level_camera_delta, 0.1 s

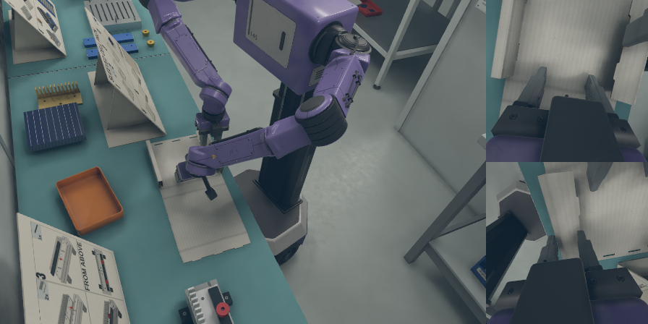R -19 921 874, -5 100 -2, -93 -5 -36, 35. L -75 951 767, -20 86 46, 92 0 40, 66. Base. Camera 1820, 7 75 66, 100 -10 0

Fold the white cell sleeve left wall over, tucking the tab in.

R499503499502500496502 L500508499500500500501 B500500500
